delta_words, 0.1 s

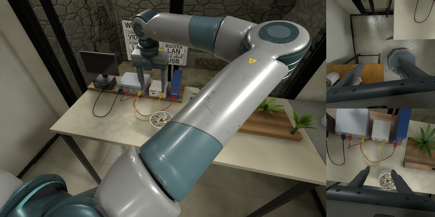R -43 391 546, 3 99 13, 98 0 -21, 80. L -689 310 422, 0 100 0, 100 0 -9, 128. Base. Camera 1397, 0 69 73, 100 0 0

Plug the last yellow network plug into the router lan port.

done
